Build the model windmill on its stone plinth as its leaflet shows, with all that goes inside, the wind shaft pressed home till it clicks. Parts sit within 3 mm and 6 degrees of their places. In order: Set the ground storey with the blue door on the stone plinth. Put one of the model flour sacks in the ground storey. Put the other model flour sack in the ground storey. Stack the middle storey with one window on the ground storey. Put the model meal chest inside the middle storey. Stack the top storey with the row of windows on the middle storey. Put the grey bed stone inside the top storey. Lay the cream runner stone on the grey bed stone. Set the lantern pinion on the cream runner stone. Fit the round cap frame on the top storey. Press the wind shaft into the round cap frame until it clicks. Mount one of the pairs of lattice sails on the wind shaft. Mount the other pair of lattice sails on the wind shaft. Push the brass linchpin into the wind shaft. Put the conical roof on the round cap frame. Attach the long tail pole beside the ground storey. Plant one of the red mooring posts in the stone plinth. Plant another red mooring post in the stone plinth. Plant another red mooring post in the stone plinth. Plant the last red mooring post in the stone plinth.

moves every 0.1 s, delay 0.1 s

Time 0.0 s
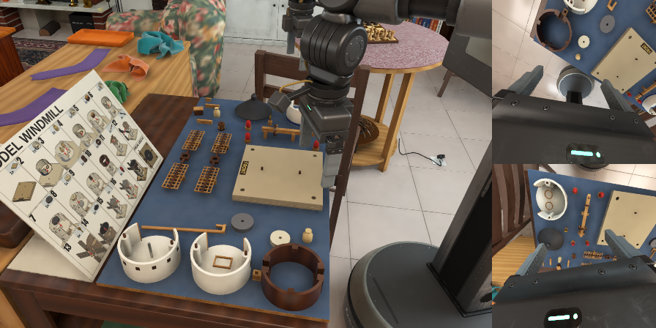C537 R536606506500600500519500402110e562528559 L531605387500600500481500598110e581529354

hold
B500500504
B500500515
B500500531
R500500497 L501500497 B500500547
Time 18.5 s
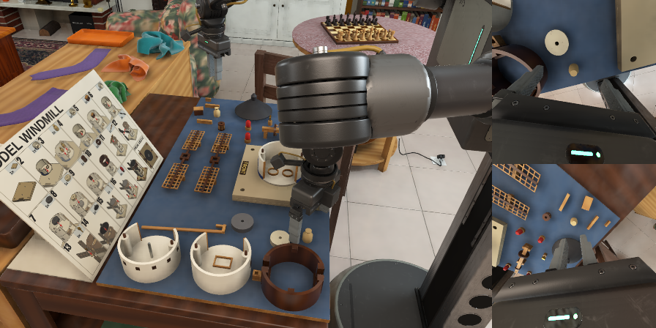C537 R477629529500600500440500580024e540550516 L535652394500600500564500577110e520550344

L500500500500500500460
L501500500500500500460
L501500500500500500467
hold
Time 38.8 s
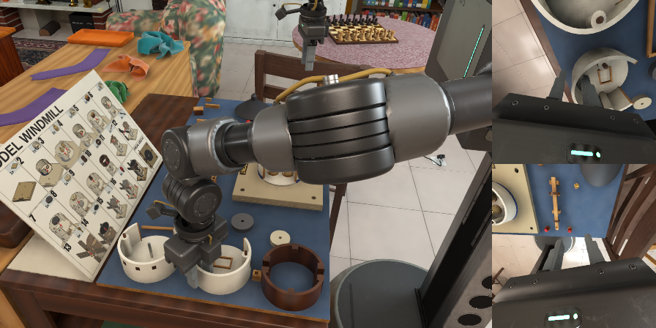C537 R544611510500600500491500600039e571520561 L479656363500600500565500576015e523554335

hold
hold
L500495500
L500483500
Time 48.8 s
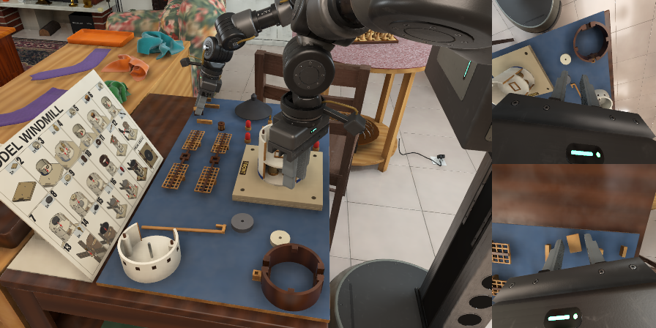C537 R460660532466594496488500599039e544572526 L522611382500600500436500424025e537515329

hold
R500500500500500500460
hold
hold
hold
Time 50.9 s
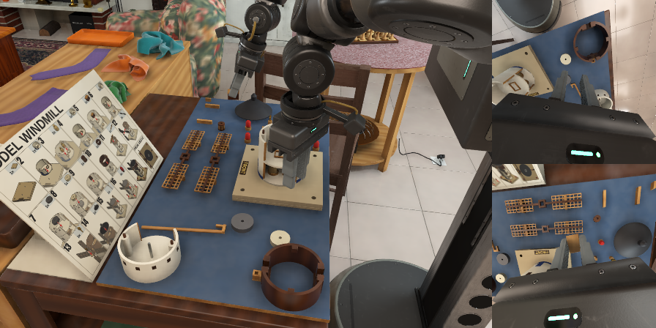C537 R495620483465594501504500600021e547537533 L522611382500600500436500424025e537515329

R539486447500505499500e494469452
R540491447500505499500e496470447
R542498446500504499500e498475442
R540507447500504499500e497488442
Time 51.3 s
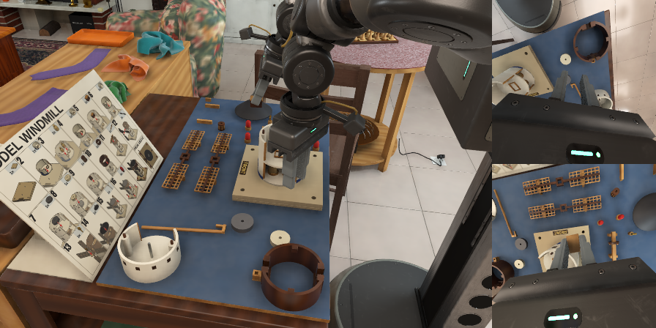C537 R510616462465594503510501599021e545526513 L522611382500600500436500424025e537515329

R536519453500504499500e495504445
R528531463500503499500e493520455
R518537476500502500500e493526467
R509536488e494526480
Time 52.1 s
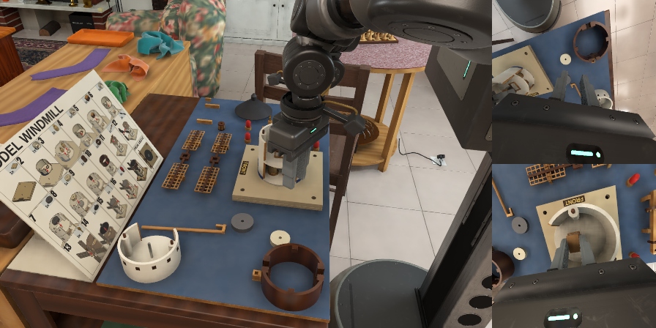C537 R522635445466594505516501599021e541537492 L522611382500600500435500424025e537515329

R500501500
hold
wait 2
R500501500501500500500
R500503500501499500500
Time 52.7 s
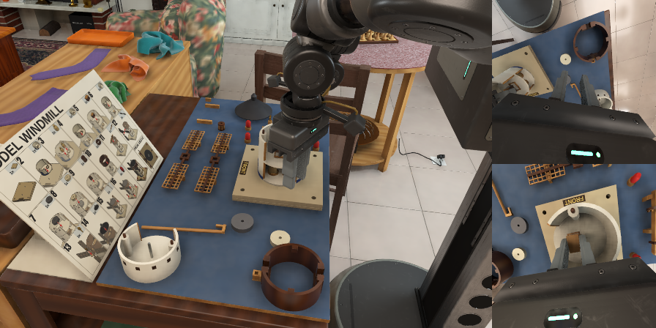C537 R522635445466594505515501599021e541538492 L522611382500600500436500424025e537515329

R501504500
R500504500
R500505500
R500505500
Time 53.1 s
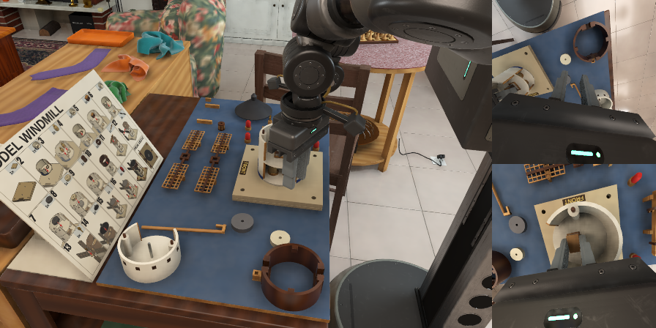C537 R522637445466594505515500599021e541539492 L522611382500600500436500424025e537515329

R501505500
R500505500
R500500500
hold
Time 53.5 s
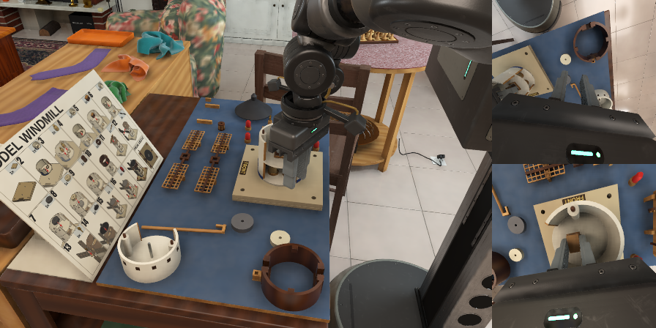C537 R522638445466594506514499599021e540539491 L522611382500600500436500424025e537515329

hold
hold
hold
hold
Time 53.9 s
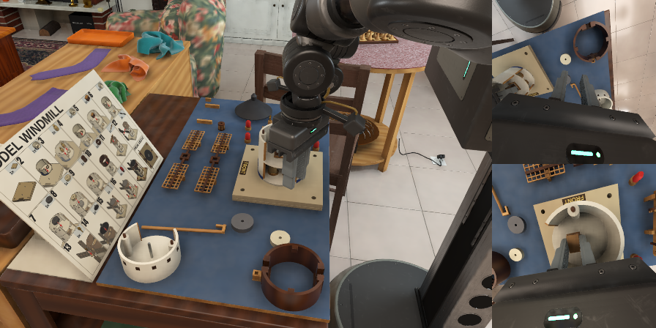C537 R522638445466594505514500599021e540539492 L522611382500600500436500424025e537515329

R500497500
R500494500
R500494500
hold
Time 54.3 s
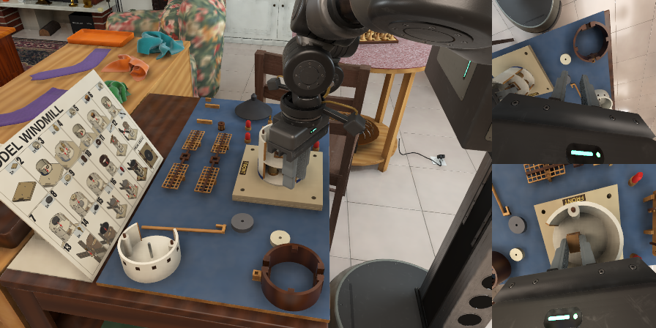C537 R522636445466594505515500599021e541538492 L522611382500600500436500424025e537515329

hold
hold
hold
hold
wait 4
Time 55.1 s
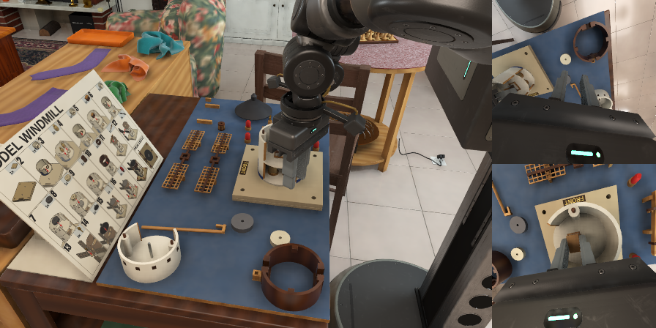C537 R522636445466594505515500599021e541538492 L522611382500600500436500424025e537515329

R501501500
R501502500
R501503500
R500504500
R500504500
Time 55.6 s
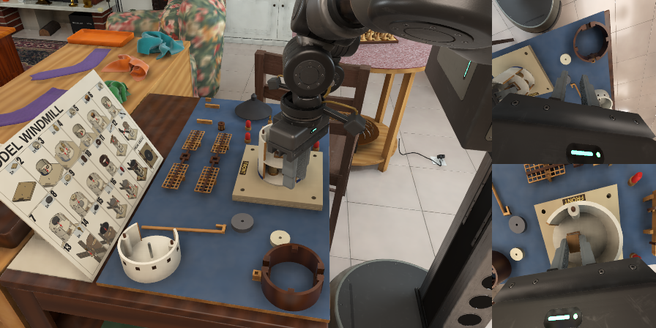C537 R522637445466594505515500599021e541539492 L522611382500600500436500424025e537515329

R500504500
R500504500
R500504500
hold
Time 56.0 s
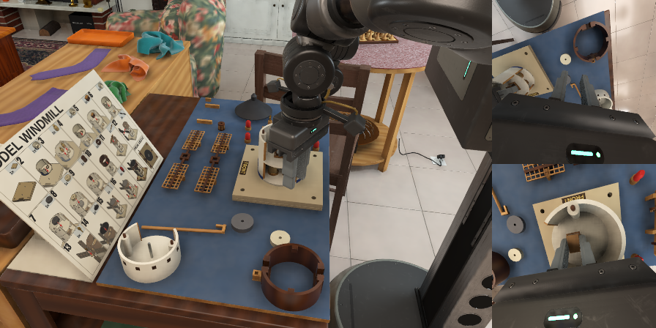C537 R522639445466594505515500599021e540540491 L522611382500600500436500424025e537515329

hold
R501500501500499499519
hold
R500501500500500500500
hold
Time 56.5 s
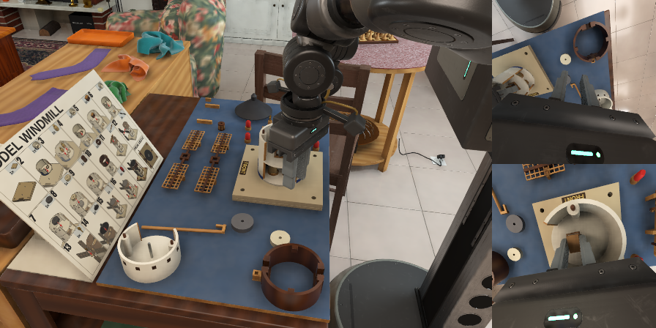C537 R522639445467594505514500599035e540540492 L522611382500600500436500424025e537515329

R500498500 L499499500
R504489500 L492495498500496500500
R506477501 L481491495500492500500
R499466511500500498500 L465493492500485500500
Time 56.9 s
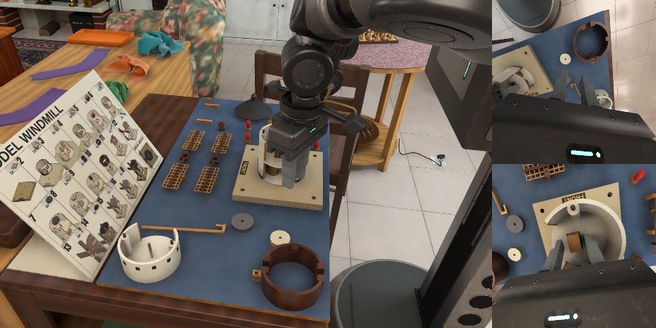C537 R523636445466594505514500599040e541537492 L519610382500600500438500421025e537514329

R488459524500500496500 L453498489500479500500
R477458534499500494500 L446506488500473500500
R471460539499500493500 L444512488499471500500e486513514
R468469543499500492500 L447519488499469501500e483517517
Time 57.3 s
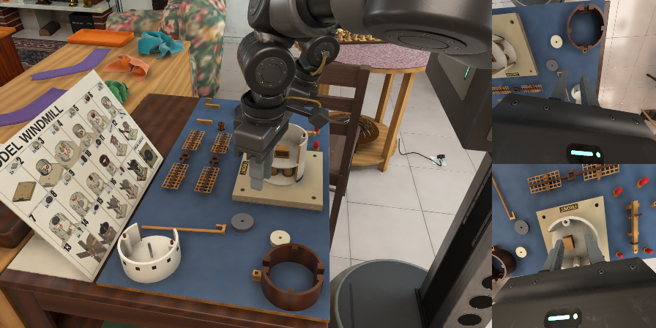C537 R518620455471596504514500599040e544526508 L501610377501600500465500406025e533519332

R466479545499500491500 L450524488499468501500
R466495547499500491500 L454530489500468501500e480534515
R464508548499500492500e502509525 L455534489500468501500e480539516
R465518549499500492500e499514517 L458538490500468501500
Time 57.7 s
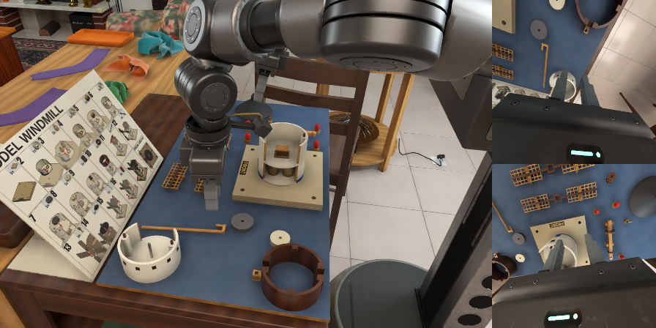C537 R505614473483599502514500599040e546526521 L481620373501600500508500400025e526530339

R465520549499500492500 L460540491500470501500
R467521549499500493500 L464539492499474501500
R467521548499500494500 L468536492499478501500
R470519544500500495500 L475531495500483501500
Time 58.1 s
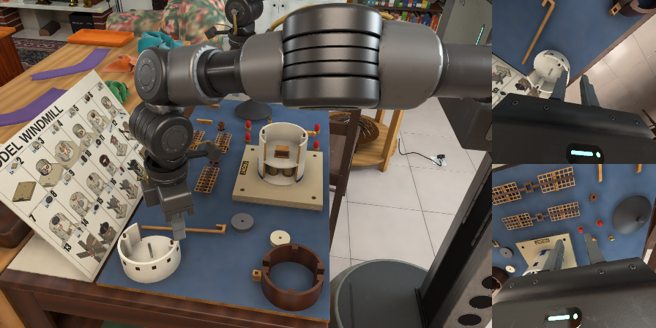C537 R491622493494600500514500599040e545534523 L466635370501600500545499411025e519545351

R474517539500500496500 L482526496500488501500
R481511527500500497500 L490519498500493501500
R489507516 L497512499e499515505
R495502507 L500506500
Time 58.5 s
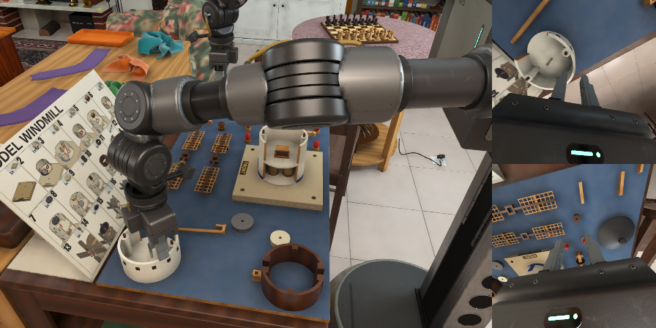C537 R482628507500600499514501599040e542541518 L459644368500600500558500419025e517554357

hold
hold
hold
hold
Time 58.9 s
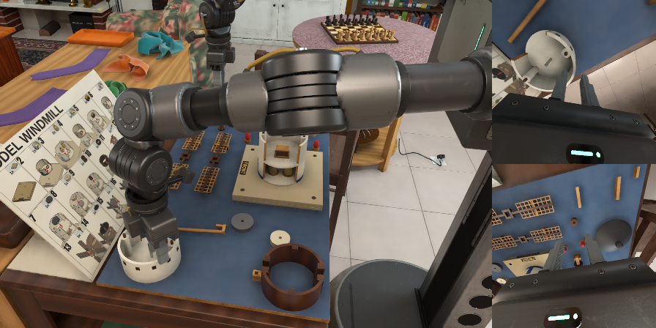C537 R481629508500600500514500599040e541541517 L459645368500600500558500419025e517555357

L500500500500500500505
L500502500
L501505500
L501506501
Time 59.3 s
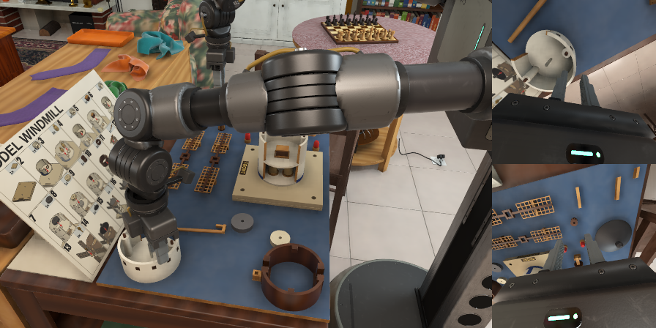C537 R481629508500600500514500599040e541541517 L459646368500600500558500419030e517556357

L500506501
L500505500
L501506500
L501505500
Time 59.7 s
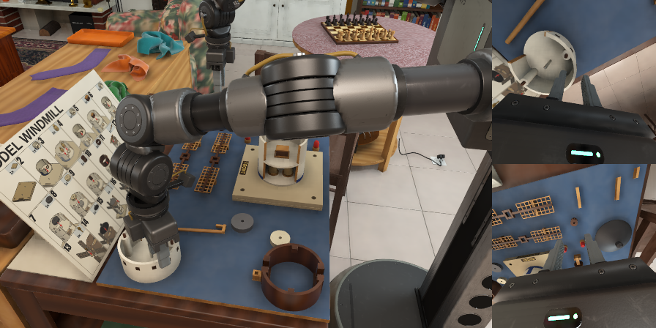C537 R481629508500600500514500599040e541541517 L459649369500600500558500419030e517558358

L500505500
L499505500
L500506500
L500506500
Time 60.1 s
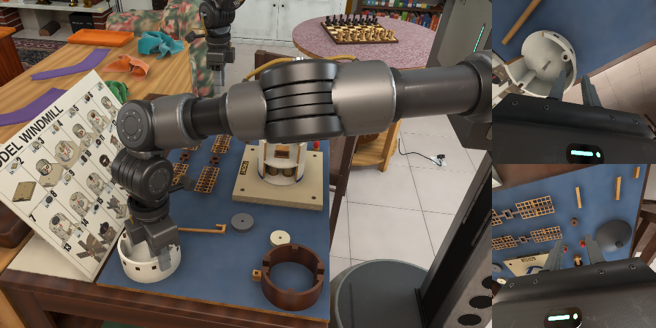C537 R481629508500600500514500599040e541541517 L459651369500600500558500419030e517559359

L500505500
L500505500
L501505500
L501506500
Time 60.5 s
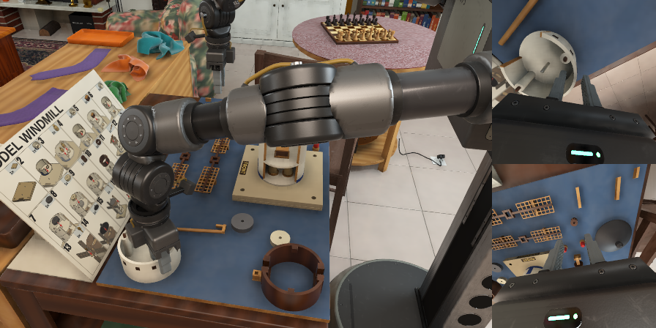C537 R481629508500600500514500599040e541541517 L459653369500600500558500419030e517561359

L500506500
L500505500
L500504500
hold
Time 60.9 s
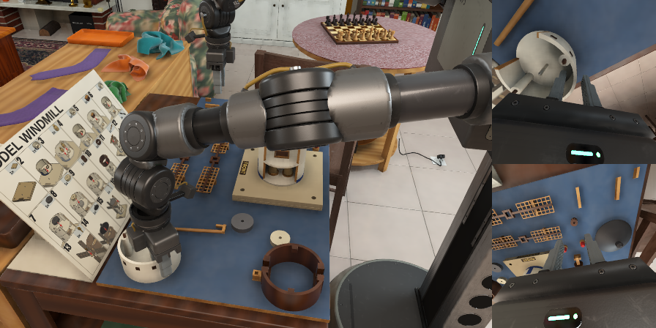C537 R481629508500600500514500599040e541541517 L459655369500600500558500419030e517563360

hold
hold
L500500500499500500470
hold
L500500500500500500500
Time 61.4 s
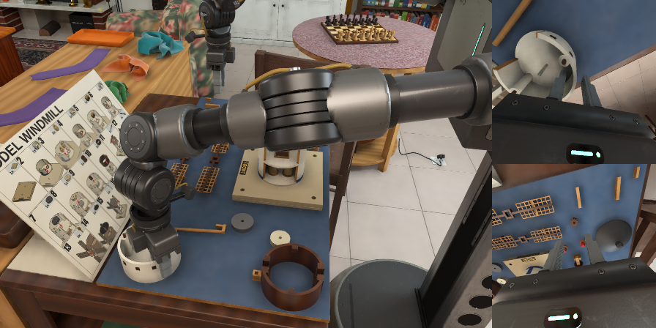C537 R481629508500600500514500599040e541541517 L459656369500600499558499419026e517563361

hold
hold
hold
L501494502500502500500
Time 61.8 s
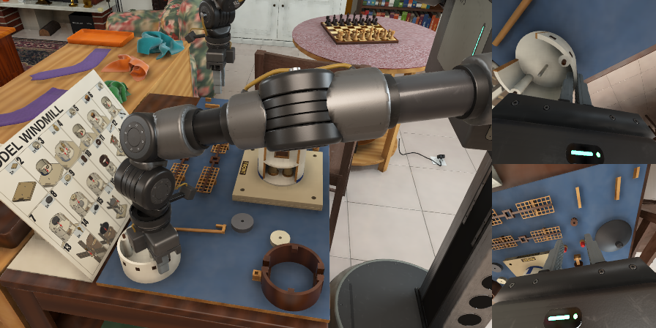C537 R481629508500600500514500599040e541541517 L459655369500600500558500419006e517563360

L503482505500505500500
L508471513500512500500
L516466525500523500500
L522466536500532500500
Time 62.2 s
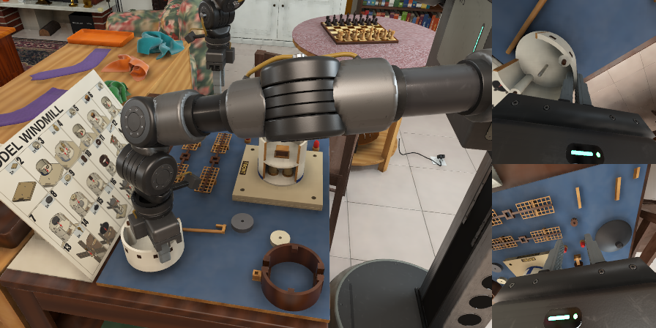C537 R481629508500600500514500599040e541541517 L462646374500600500543500410006e518554356

L524468539500536500500
L523471539500537499500
L522472538500539499500
L522473537500540499500
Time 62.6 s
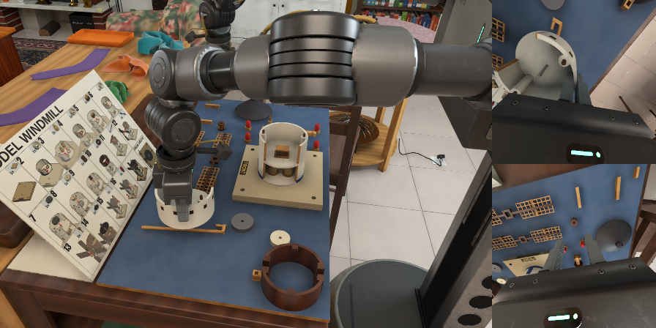C537 R481629508500600500514500599040e541541517 L472634389500600499493499400006e519541356

L522475536501540499500e504471513
L521477535501540499500
L521479535500540500500
L521480536500541500500
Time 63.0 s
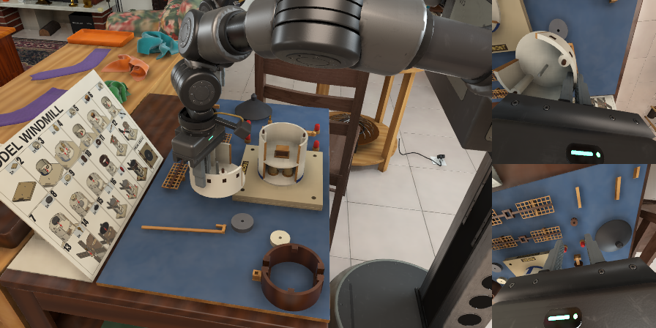C537 R481629508500600500514500599040e542541517 L480625403499600500441499419006e520530362

L521482536500541499500
L521483536500540499500
L522484537500540500500
L523487537500540500500
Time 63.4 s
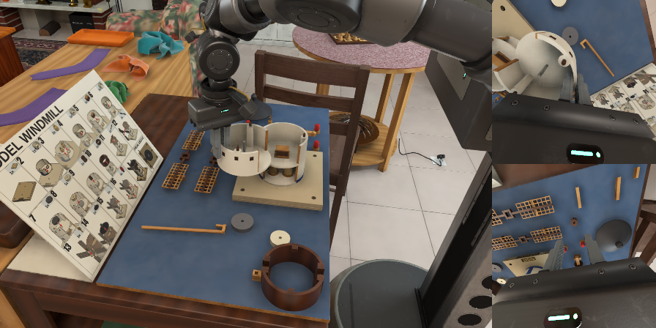C537 R481629508500600500514500599040e541541517 L489618417499600499407499463006e522523371

L523488538500541499500
L523490539500540499500e508484531
L524492541501540499500e509485533
L525494542500539500500
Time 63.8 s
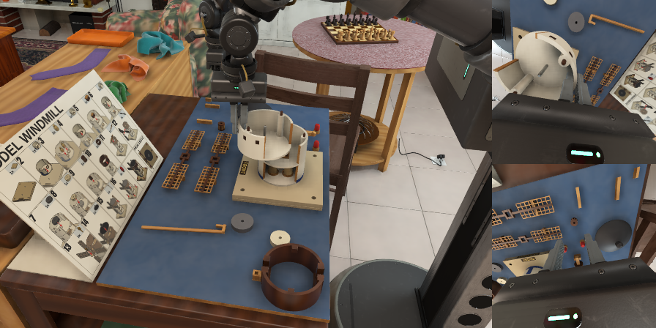C537 R481629508500600500514500599040e541541517 L499614433500600499402500520006e526516383

L527495544500538500500
L526496544500536500500
L526497543500533499500
L523500538500528499500
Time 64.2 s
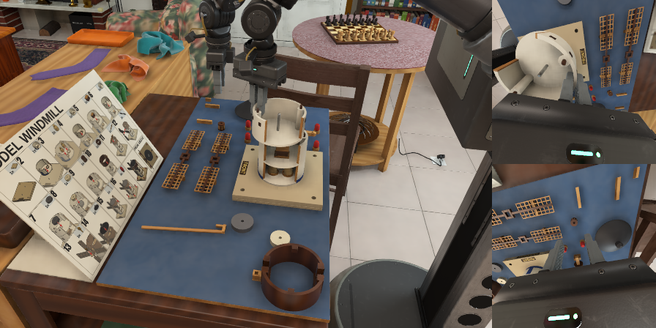C537 R481629508500600500514500599040e541541517 L510613450499600499424500565006e531513398

L519504531501521499500
L512509521501514500500
L506510510500507500500
R500500499 L501508502
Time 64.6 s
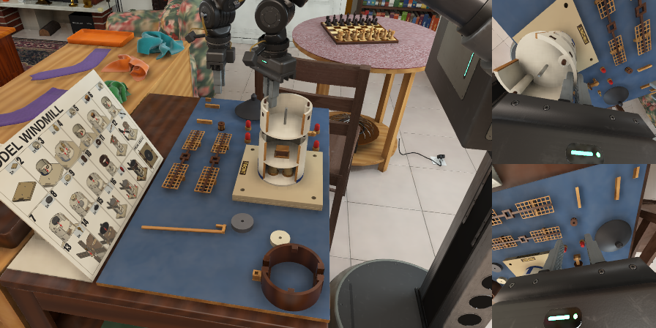C537 R481629508500600500514500599040e541541517 L515615459500600500440500580006e533514405

L500504499
hold
L500500500500500500500
hold
hold
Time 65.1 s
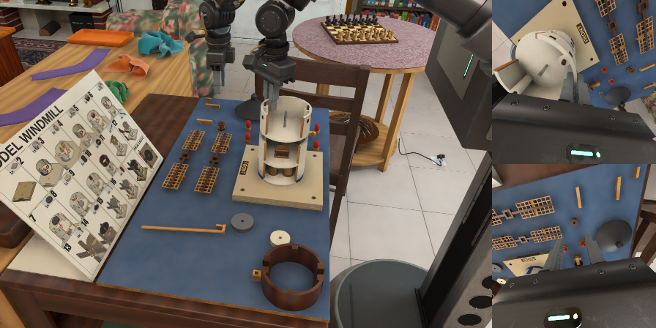C537 R481629508500600500514500599040e541541518 L515617459500600500440500580006e533515407

hold
L501500499500501500500
L501502499
L500503500500502499500
L500505500
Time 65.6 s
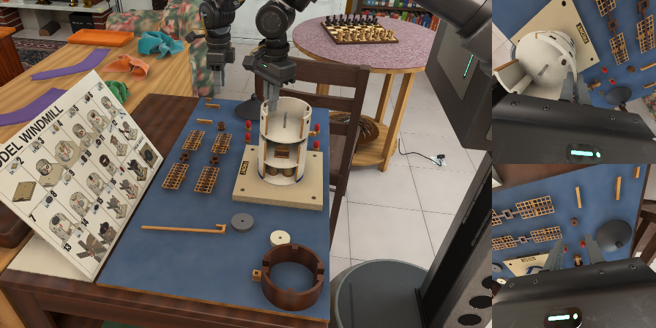C537 R481629508500600500514500599040e541541518 L515618459500600500442500581006e533516407

L500505500e496508498
L500505500e495509497
L500505500e496508499
L500505500e497506500
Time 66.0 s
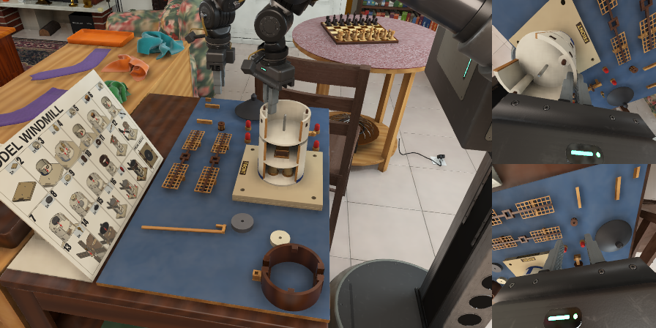C537 R481629508500600500514500599040e542541518 L515620459501600500442501582006e531519406

L501505500
L501505500
L500504500
L500500500
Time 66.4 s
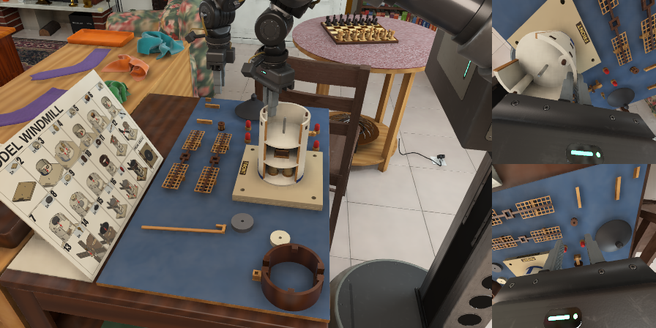C537 R481629508500600500514500599040e541541518 L515621459500600500442500582006e531520406

hold
hold
hold
hold
hold
